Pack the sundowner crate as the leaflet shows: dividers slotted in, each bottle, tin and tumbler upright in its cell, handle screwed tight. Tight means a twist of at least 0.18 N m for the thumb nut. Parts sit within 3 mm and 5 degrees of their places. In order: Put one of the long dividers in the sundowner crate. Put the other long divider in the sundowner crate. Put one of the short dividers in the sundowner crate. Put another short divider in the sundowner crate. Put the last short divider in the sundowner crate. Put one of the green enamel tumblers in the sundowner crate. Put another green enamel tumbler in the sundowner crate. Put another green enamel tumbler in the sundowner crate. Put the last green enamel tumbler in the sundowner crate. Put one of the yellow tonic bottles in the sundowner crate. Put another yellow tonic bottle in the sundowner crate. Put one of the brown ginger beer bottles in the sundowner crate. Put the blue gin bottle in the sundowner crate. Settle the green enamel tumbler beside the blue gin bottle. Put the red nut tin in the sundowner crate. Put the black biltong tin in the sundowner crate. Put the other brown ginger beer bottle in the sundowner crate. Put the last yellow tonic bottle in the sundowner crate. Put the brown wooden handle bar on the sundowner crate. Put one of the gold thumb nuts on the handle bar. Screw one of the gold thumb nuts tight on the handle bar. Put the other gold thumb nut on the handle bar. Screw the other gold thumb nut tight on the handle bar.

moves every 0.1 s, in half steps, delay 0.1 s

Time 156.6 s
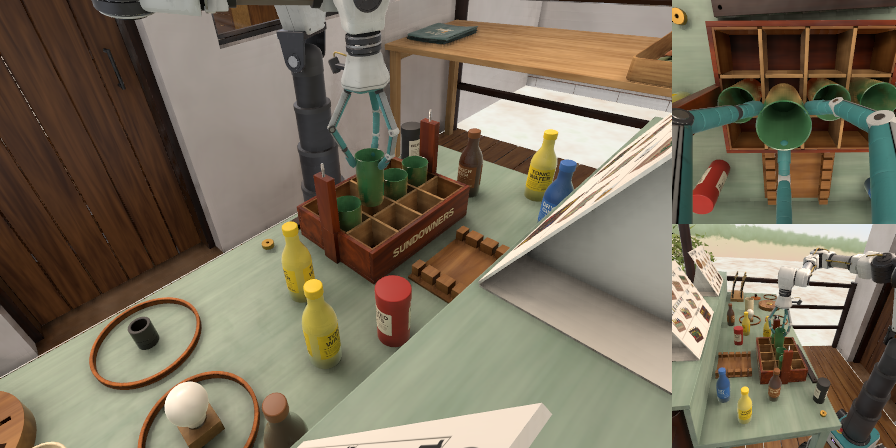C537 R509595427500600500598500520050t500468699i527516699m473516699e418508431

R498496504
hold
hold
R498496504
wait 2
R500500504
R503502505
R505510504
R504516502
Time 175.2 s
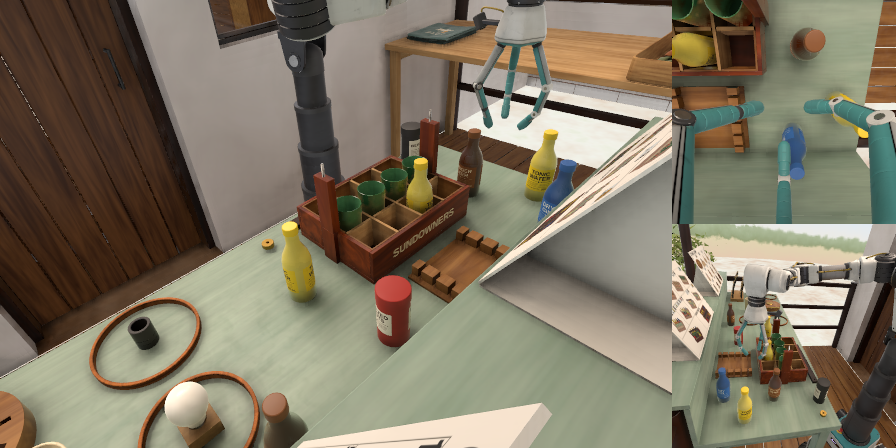C537 R579585438500600501598500520052t500468700i528516700m472516700e485523434

R610508557
R607516556
R601526550
R577540537
R546552526e544512541
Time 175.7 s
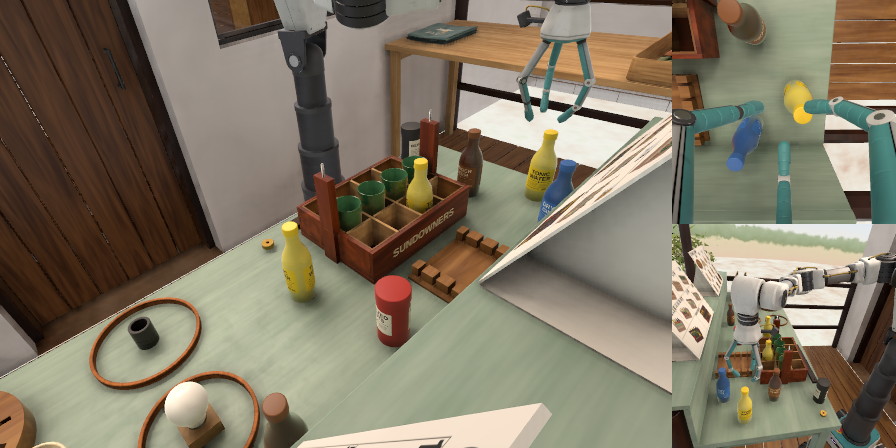C537 R603589449499600501598500520052t500468700i528516700m472516700e509523448

R519560512
R504564507
R499556503
R499542503
R499522503
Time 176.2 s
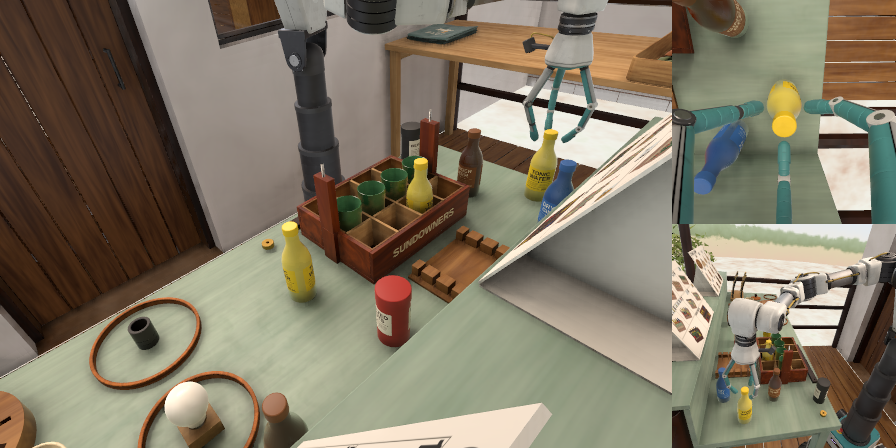C537 R608602451500600500598500520052t500468700i528516700m472516700e515528454

R499508506
hold
hold
hold
R501498502t500501500i499500500m501499500
R503498501t500507498i492496498m508495498
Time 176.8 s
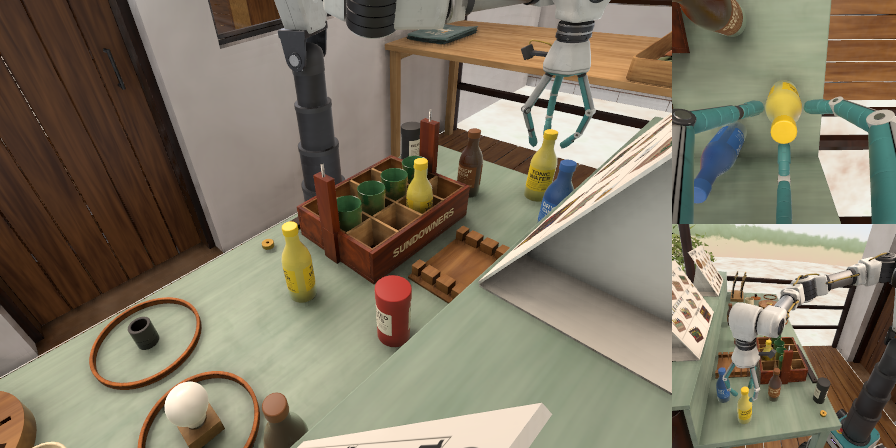C537 R608604451500600500598500520052t500468700i528516700m472516700e515529454

Rt500503500i498499500m502499500
Rt500505500i496498500m504498500
Rt500503501i497498501m503498501
Rt500505500m504498500
Rt500505500i496498500m504498500
